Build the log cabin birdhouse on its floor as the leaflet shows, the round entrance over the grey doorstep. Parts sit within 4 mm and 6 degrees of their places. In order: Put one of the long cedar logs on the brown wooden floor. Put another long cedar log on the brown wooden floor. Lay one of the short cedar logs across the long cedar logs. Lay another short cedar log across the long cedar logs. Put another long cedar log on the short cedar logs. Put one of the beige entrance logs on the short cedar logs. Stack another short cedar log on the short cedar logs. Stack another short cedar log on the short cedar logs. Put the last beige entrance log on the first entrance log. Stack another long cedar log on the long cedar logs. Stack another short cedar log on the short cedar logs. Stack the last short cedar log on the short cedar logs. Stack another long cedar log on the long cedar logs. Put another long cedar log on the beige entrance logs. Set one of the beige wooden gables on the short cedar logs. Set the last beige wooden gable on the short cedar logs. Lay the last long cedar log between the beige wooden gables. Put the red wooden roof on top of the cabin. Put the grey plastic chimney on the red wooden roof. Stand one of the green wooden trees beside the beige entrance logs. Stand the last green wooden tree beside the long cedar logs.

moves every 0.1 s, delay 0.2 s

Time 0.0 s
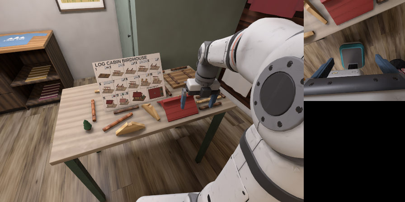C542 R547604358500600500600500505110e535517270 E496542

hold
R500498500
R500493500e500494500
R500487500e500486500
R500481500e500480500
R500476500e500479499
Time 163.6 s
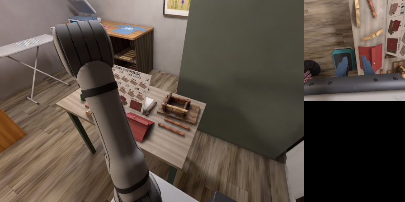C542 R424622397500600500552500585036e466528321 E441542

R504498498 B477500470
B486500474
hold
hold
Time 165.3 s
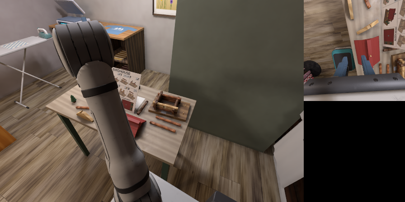C542 R424622397499600501552500585036e465528322 E441542

B511501517
hold
hold
hold
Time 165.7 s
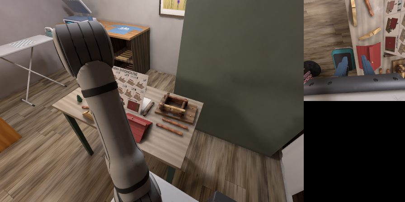C542 R425622397500600500552500585036e467528321 E441542

hold
hold
hold
B499500500
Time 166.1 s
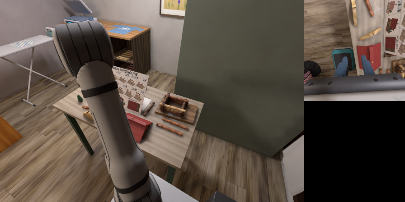C542 R424622397500600500552500585036e466528321 E441542

B493500504
B484500511
B477500518
B478499522
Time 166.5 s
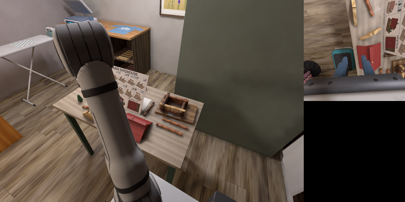C542 R425622397500600500552500585036e467528321 E441542

B487499522
R497501500
R497502501
hold
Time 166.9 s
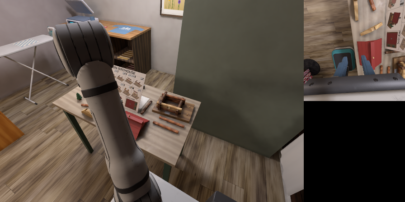C542 R424622397499600501552500585036e465528322 E441542

hold
hold
hold
hold
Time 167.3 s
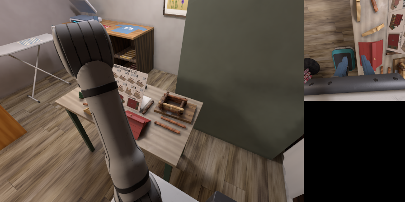C542 R424622397500600500552500585036e466528321 E441542

hold
hold
hold
B503500500
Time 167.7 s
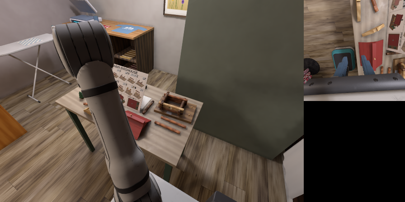C542 R424622397500600500552500585036e466528321 E441542

B510500498
B519500496
B523500494
B519500493
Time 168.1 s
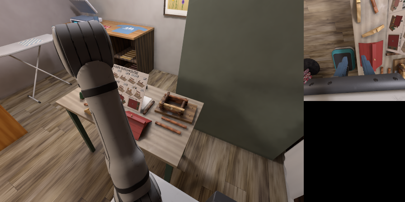C542 R424622397499600501552500585036e466528321 E441542

hold
hold
hold
hold
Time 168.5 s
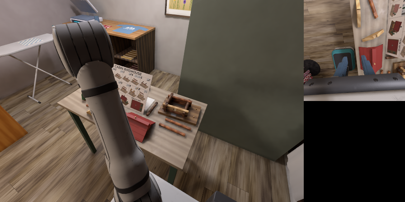C542 R425622397500600500552500585036e467528321 E441542

hold
hold
hold
hold
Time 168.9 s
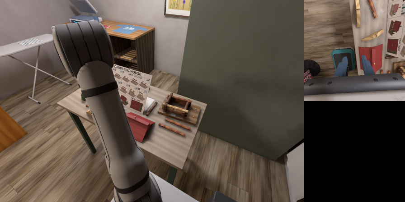C542 R425622397500600500552500585036e466528321 E441542

hold
B499500498
B492500489
B481500474
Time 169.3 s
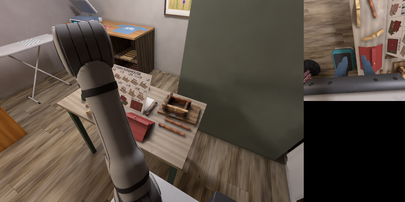C542 R424622397500600500552500585036e466528321 E441542

R503498499 B476501463
R504498499 B479499463
B489499471
hold
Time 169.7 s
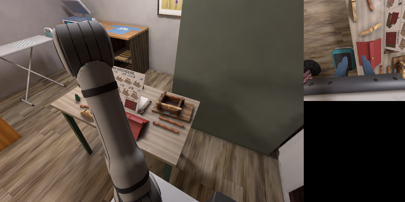C542 R424621397500600501552500585036e464528322 E441542

hold
R499499498
hold
hold
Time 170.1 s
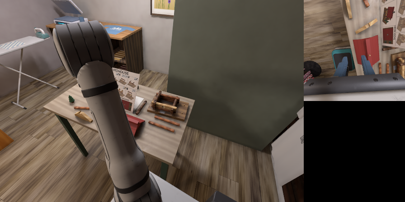C542 R425622397500600500552500585036e467528321 E441542

hold
hold
hold
B501500502
